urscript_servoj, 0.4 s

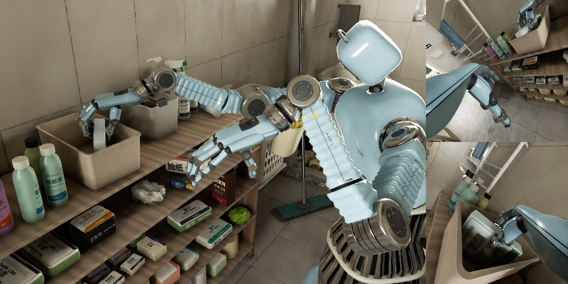R joints 104 15 14 31 5 -55 -1, 906 -68 499, 23 5 -97, 96 15 23, 24, tips 16 63 129, 25 104 127, 6 104 128, -11 105 122, -28 106 107. L joints 72 64 -6 118 58 -106 44, 599 224 517, 0 0 -100, -100 0 0, 108, tips 16 -23 126, 25 -155 127, 6 -155 127, -11 -156 122, -28 -156 103. Torso joints 192. Camera 734 925 953, -14 -88 -45, -99 15 1
servoj([1.8065, 0.2635, 0.2382, 0.5334, 0.0892, -0.9533, -0.0225]) # right
rq_move(198) # right
set_thumb([0.016, 0.063, 0.129]) # right
set_index([0.025, 0.104, 0.127]) # right
set_middle([0.006, 0.104, 0.128]) # right
set_ring([-0.011, 0.105, 0.122]) # right
set_little([-0.028, 0.106, 0.107]) # right
servoj([1.2559, 1.1236, -0.1131, 2.0569, 1.0181, -1.8563, 0.7651]) # left
rq_move(0) # left
set_thumb([0.016, -0.023, 0.126]) # left
set_index([0.025, -0.155, 0.127]) # left
set_middle([0.006, -0.155, 0.127]) # left
set_ring([-0.011, -0.156, 0.122]) # left
set_little([-0.028, -0.156, 0.103]) # left
set_torso([0.192])

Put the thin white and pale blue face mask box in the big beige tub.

servoj([1.8017, 0.2623, 0.2382, 0.5363, 0.0896, -0.9506, -0.0226]) # right
rq_move(233) # right
set_thumb([0.019, 0.084, 0.123]) # right
set_index([0.023, 0.092, 0.124]) # right
set_middle([0.006, 0.098, 0.126]) # right
set_ring([-0.011, 0.103, 0.122]) # right
